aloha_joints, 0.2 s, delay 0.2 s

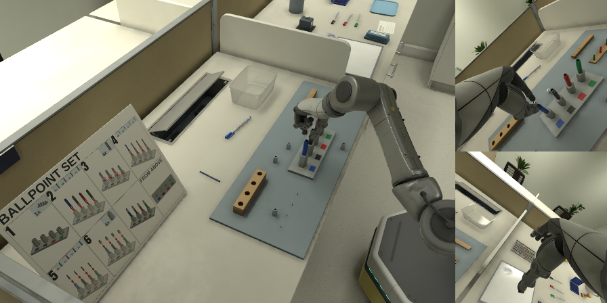R joints 64 76 -30 103 -105 89 -143, 604 -318 417, 0 0 -100, 100 0 0, 104, tips 9 -10 133, 25 112 135, 7 113 135, -11 113 131. L joints 19 52 -23 128 41 -77 32, 572 281 149, 2 -2 -100, -94 33 -3, 1, tips 16 -38 134, 18 -63 136, 7 -47 71, -11 -45 63. Torso joints 711. Base. Camera 394 1125 865, 33 -65 -69, -89 -46 1
[0.332, 0.907, -0.403, 2.242, 0.712, -1.347, 0.561, 0.01, 0.016, -0.038, 0.134, 0.018, -0.063, 0.136, 0.007, -0.047, 0.071, -0.011, -0.045, 0.063, 1.111, 1.329, -0.520, 1.793, -1.834, 1.553, -2.493, 1.00, 0.009, -0.010, 0.133, 0.025, 0.112, 0.135, 0.007, 0.113, 0.135, -0.011, 0.113, 0.131, 0.711, 0.000, 0.000, 0.000]

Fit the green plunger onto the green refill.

[0.491, 0.786, -0.568, 2.288, 0.560, -1.522, 0.686, 0.03, 0.017, -0.036, 0.134, 0.017, -0.065, 0.136, 0.007, -0.045, 0.077, -0.011, -0.044, 0.070, 1.111, 1.329, -0.520, 1.793, -1.835, 1.553, -2.493, 1.00, 0.009, -0.010, 0.133, 0.025, 0.112, 0.135, 0.007, 0.113, 0.135, -0.011, 0.113, 0.131, 0.710, 0.000, 0.000, 0.000]
